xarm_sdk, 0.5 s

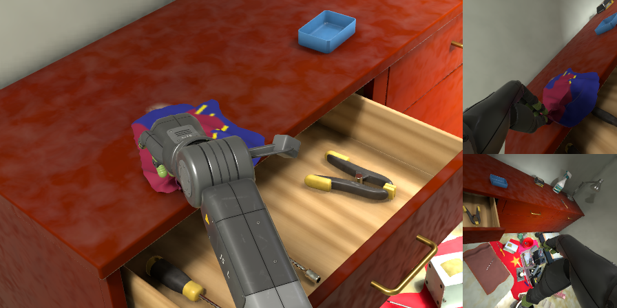R 433 51 996, 0 0 -100, 100 0 0, 96, tips 15 -12 123, 21 106 124, 4 106 125, -13 107 122, -28 104 102. L 483 702 815, 40 18 -90, -85 -30 -43, 0, tips 13 -36 125, 22 -47 125, 3 -46 125, -12 -47 121, -28 -90 109. Camera -311 634 1466, 78 0 -62, -4 -100 -5
right.set_servo_cartesian([433.4, 51.4, 996.2, -179.9, 0.1, 90.0])
right.set_gripper_position(850)
right.move_thumb(14.9, -11.9, 123.1)
right.move_index(21.1, 105.6, 124.2)
right.move_middle(3.9, 106.2, 125.3)
right.move_ring(-12.6, 106.7, 121.6)
right.move_little(-28.2, 104.3, 102.2)
left.set_servo_cartesian([483.3, 702.4, 815.0, -154.4, 1.9, -69.9])
left.set_gripper_position(0)
left.move_thumb(13.4, -35.8, 125.1)
left.move_index(21.9, -47.2, 124.6)
left.move_middle(3.2, -46.3, 125.2)
left.move_ring(-12.3, -46.8, 121.2)
left.move_little(-28.0, -90.3, 108.9)

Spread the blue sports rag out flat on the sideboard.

right.set_servo_cartesian([433.8, 51.5, 996.0, -179.9, 0.0, 90.0])
left.set_servo_cartesian([429.5, 699.1, 777.8, -141.6, 0.2, -69.2])
left.move_thumb(16.3, -52.8, 119.4)
left.move_index(20.2, -39.1, 121.6)
left.move_middle(4.0, -42.4, 123.1)
left.move_ring(-12.3, -46.8, 121.1)
left.move_little(-27.7, -90.4, 109.0)
